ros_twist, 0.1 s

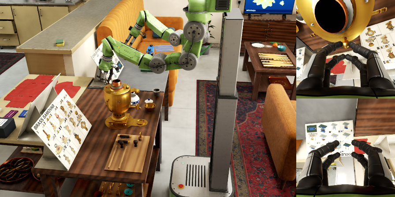R 608 -421 351, 52 -3 -85, 5 100 0, 30, tips 18 -23 147, 18 23 147, -18 23 147, -18 -23 146. L 649 106 299, 23 -9 -97, 34 94 0, 13, tips 19 14 147, 18 -15 147, -18 -7 144, -18 6 144. Base. Camera 107 1730 1111, 14 -86 -49, -99 -15 -2

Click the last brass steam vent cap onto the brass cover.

right_twist: {linear: {x: 0.000, y: 0.000, z: 0.000}, angular: {x: 0.00, y: 0.00, z: 0.00}}
right_gripper: {position: 0.029}
right_thumb: {thumb_x: 0.000, thumb_y: 0.000, thumb_z: 0.000}
right_index: {index_x: 0.000, index_y: 0.000, index_z: 0.000}
right_middle: {middle_x: 0.000, middle_y: 0.000, middle_z: 0.000}
right_ring: {ring_x: 0.000, ring_y: 0.000, ring_z: 0.000}
left_twist: {linear: {x: 0.003, y: -0.007, z: -0.055}, angular: {x: 0.00, y: 0.00, z: 0.00}}
left_gripper: {position: 0.001}
left_thumb: {thumb_x: 0.000, thumb_y: 0.000, thumb_z: 0.000}
left_index: {index_x: 0.000, index_y: 0.000, index_z: 0.000}
left_middle: {middle_x: 0.000, middle_y: 0.000, middle_z: 0.000}
left_ring: {ring_x: 0.000, ring_y: 0.000, ring_z: 0.000}
cmd_vel: {linear: {x: 0.000, y: 0.000}, angular: {z: 0.00}}
